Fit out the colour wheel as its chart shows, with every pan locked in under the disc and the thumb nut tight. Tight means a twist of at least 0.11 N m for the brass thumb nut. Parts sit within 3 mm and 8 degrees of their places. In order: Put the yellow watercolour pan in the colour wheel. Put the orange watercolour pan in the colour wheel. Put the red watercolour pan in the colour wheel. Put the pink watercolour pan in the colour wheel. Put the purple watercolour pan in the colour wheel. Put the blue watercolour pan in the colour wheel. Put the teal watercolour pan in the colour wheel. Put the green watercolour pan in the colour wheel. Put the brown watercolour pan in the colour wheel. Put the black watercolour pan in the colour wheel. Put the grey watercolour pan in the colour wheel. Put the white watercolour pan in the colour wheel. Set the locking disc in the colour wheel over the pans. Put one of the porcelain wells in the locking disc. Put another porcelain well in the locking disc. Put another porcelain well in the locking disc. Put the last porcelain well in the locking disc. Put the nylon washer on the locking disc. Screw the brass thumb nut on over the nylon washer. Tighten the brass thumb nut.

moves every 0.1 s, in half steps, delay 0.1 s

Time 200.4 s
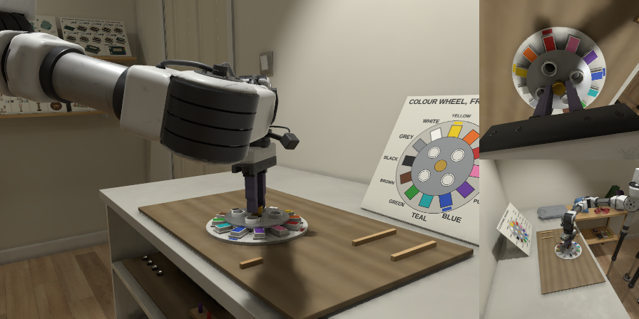C509 R507557446500600499450500413025e492506358

R500500500500526500500
R500500500500530500500
R500500500500548500500
R500500500500562500500e496514500
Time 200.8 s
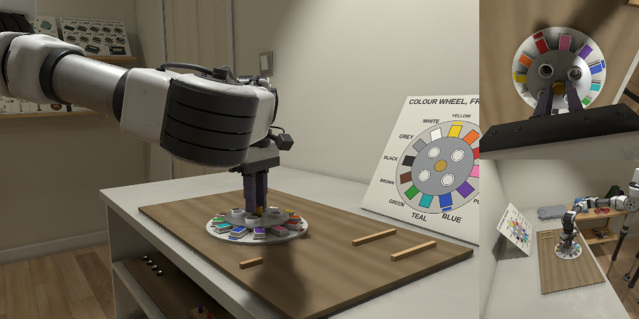C509 R507557446500600499434500425025e491506358

R500500500501554498500
R502500501501536498500
R500500500500522500500
R500500500500520500500
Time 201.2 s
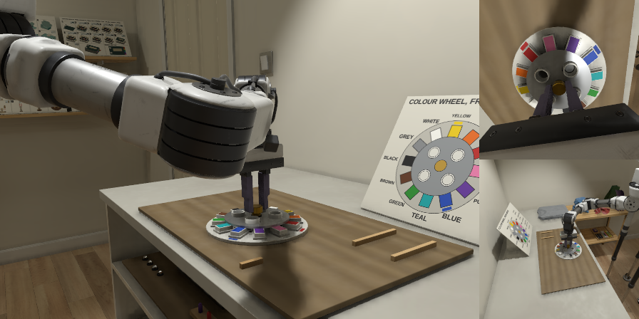C509 R507557446500600500414500449025e491509358

R499500502500520500500
R499500502500520500500
R500500500500518500500
R500500500502516501500
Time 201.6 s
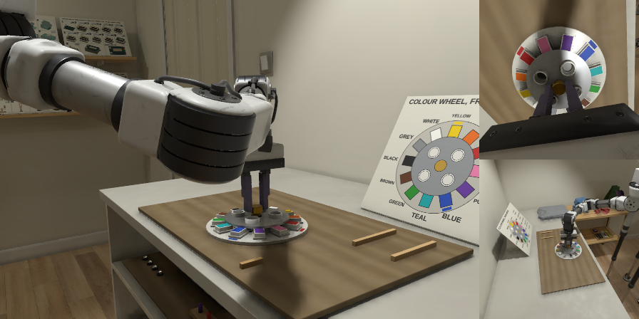C509 R507557446500600500408500461025e490510359

R500500500500516500500
R500500500500516500500
R500500500500514500500e500500500
R500500500500514500500
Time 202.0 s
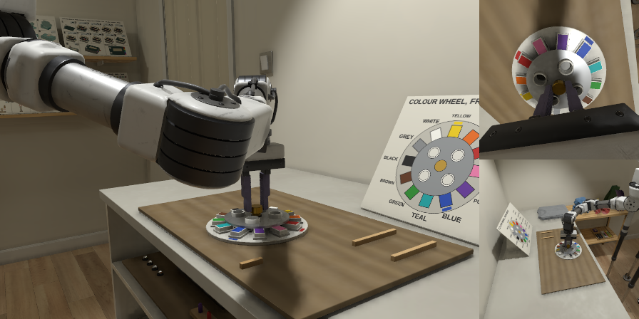C509 R507557446500600500405500470025e490511359

R500500500500518500500
R500500500500520500500
R500500500500516500500
hold
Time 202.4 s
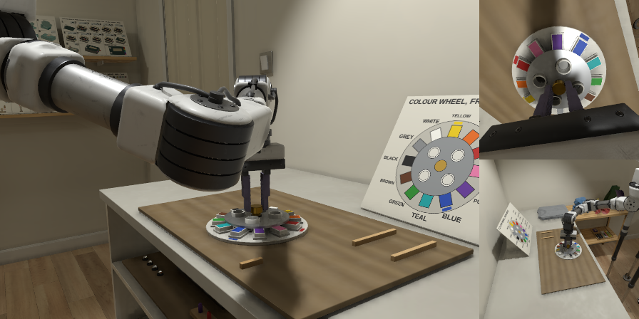C509 R507557446500600500402500481025e490512359

hold
R500500500500500500515
R500500500500500500509
hold
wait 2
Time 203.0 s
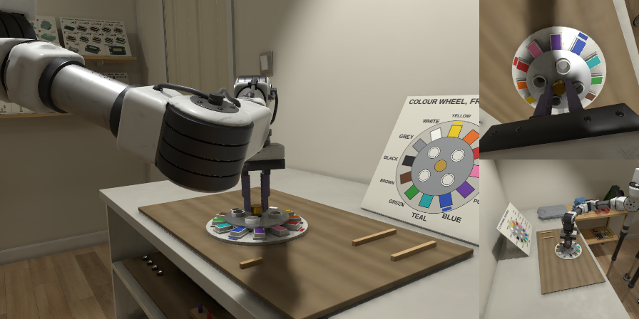C509 R507557446500600500402500483028e490512359

hold
R500500500500496500500
R500500500500478500500
R500500500500454500500e504484495
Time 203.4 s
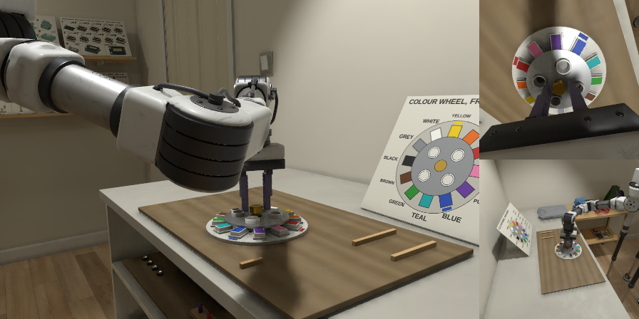C509 R507557446500600500402500481034e490512359

R500500500500426500500
R500500500500406500500e508468493
R500500500500396500500
R501500498500394500500
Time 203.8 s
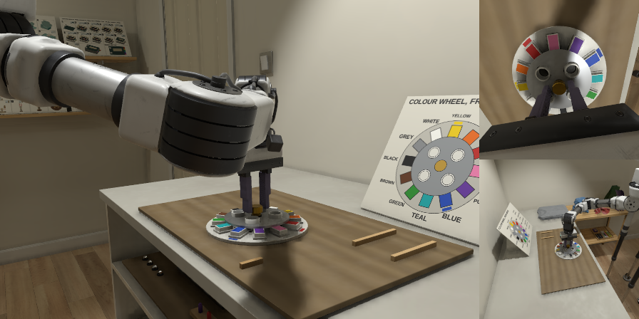C509 R507557446500600500425500434034e491508358

R500500500500394500500e506474496
R500500500500396500500
R500500500500412500500
R500500500500432500466
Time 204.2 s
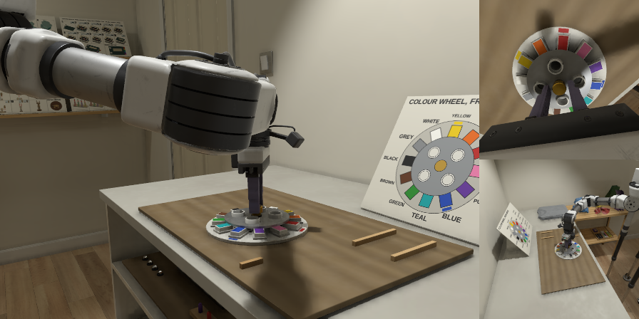C509 R507557446500600500488500401034e492503357

R500498500500462500500e504488502
R500500500
hold
hold
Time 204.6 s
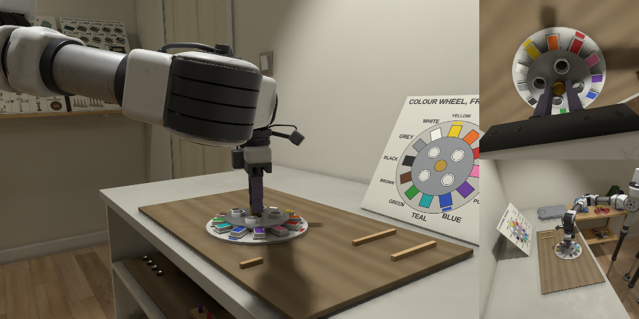C509 R507557446500600500511500401025e493501357

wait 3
R500500500500530500500
R500500500500560500500e497512501
R500500500500578500500
R500500500500576500500
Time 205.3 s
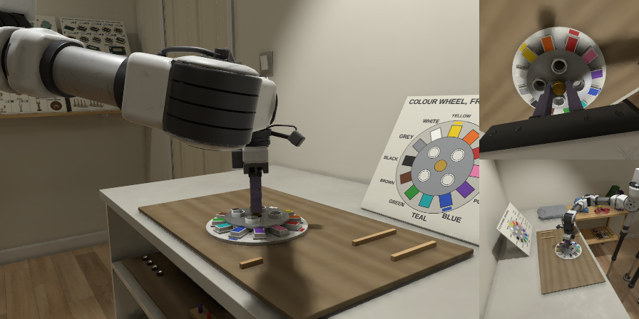C509 R507557446500600500493500400025e492502357

R500500500500558500500e497512501
R502502501500540500500
R502502501500530500500
R500502500500528500500
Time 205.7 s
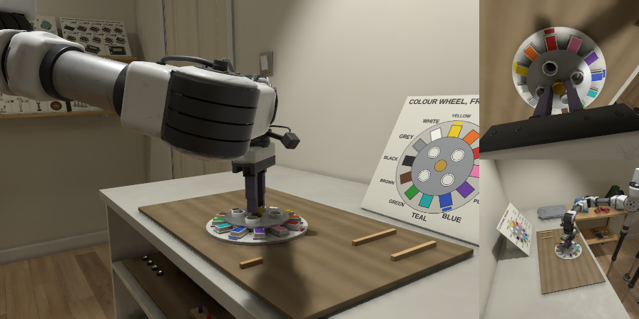C509 R507557446500600500454500411025e492504358

R499500502502528501500
R499500502500530500500
R500500500500546500500e497510501
R500500500501564498500
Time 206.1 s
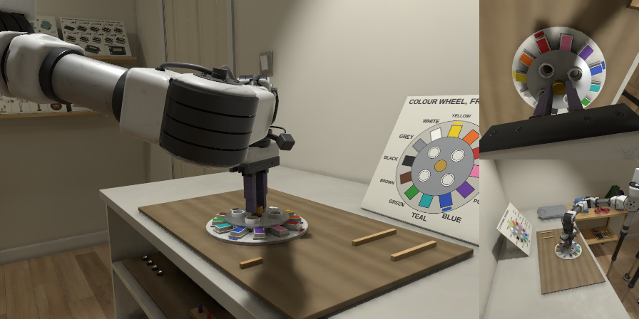C509 R507557446500600500437500422025e491507358

R500500500501568498500
R500502500500560500500e497514503
R500502500500542500500
R500502500500528500500
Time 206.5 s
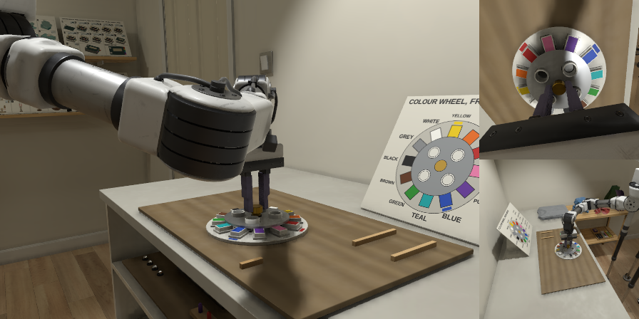C509 R507557446500600500411500454025e491510358

R500500500500518500500
R500500500500514500500
R500500500500514500500
R500500500500516500500
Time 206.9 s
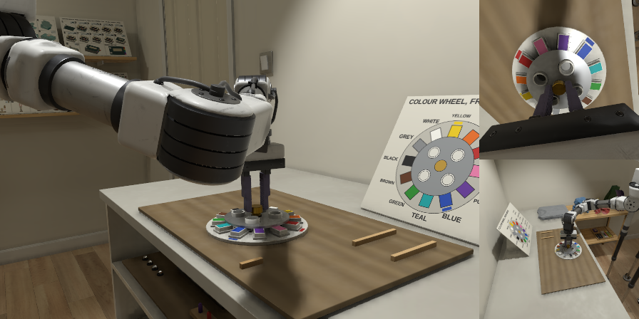C509 R507557446500600500405500468025e490511359

R500500500500518500500
R500500500500520500500
R500500500500514500500
hold
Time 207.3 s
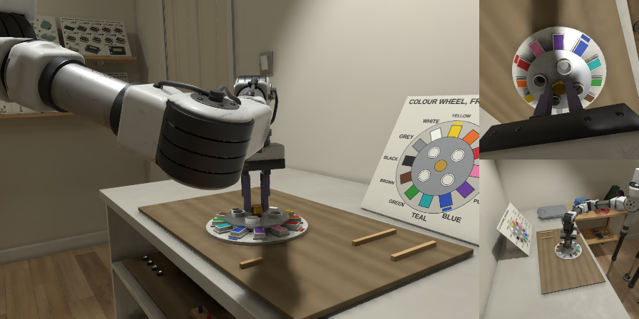C509 R507557446500600500402500479025e490512359

hold
R500500500500502500517
hold
hold
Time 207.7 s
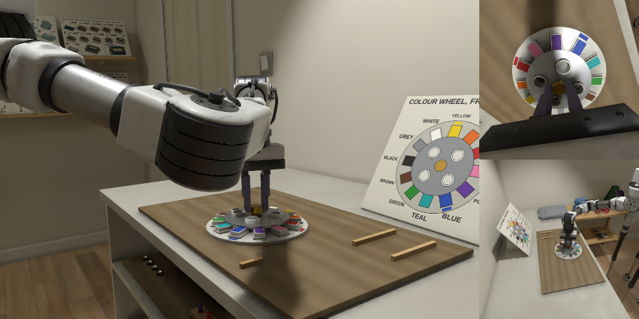C509 R507557446500600500402500482025e490512359

hold
hold
hold
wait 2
R500490500
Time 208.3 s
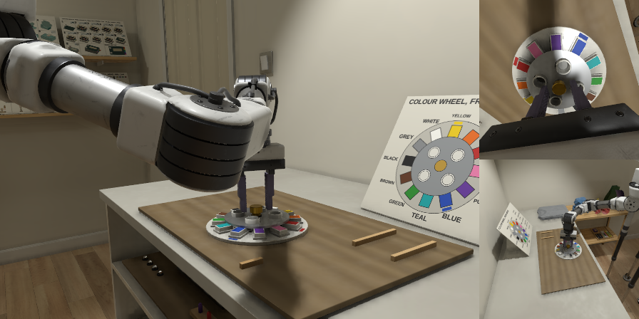C509 R507557446500600500402500482042e490512359

R500476500e506484501
R500448500e513468501
R500426500e520440500
R502408501e525400494
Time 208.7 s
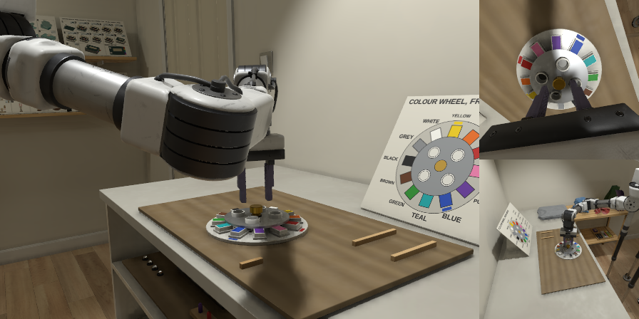C509 R507550446500600500402500482042e491509359

R500402500e522386495
R500414500e514396498
R500436500e506420496
R500466500e502452496
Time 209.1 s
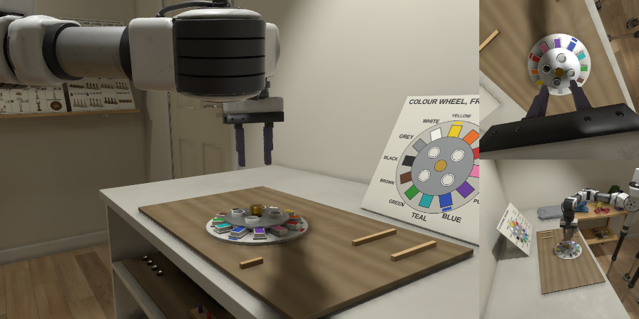C509 R507532446500600500402500482042e495490358

R500488500e500480496
Re499496497
hold
hold
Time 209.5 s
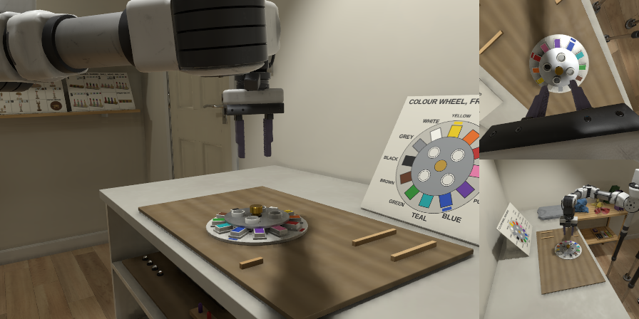C509 R507529446500600500402500482042e495483358

hold
hold
hold
hold
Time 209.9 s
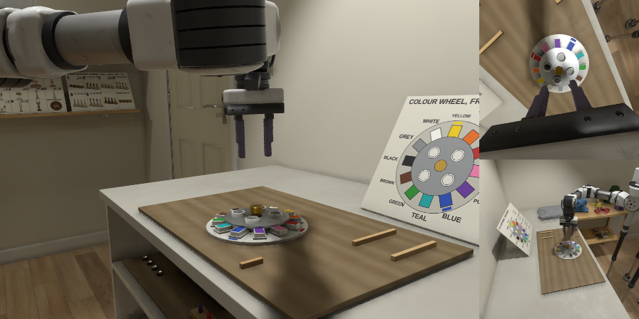C509 R507530446500600500402500482042e495483358

hold
hold
hold
hold
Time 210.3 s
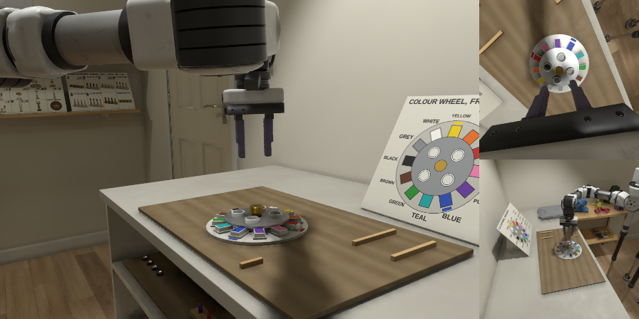C509 R507529446500600500402500482042e495483358

hold
hold
hold
hold
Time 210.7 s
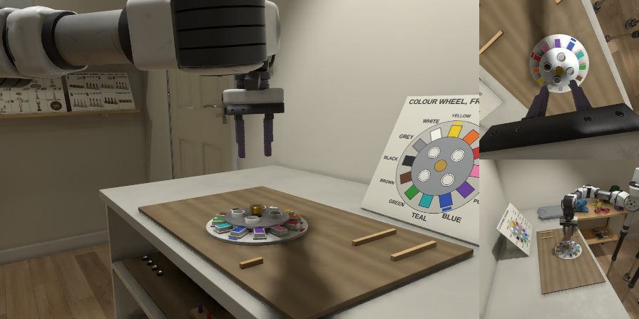C509 R507529446500600500402500482042e495483358

done
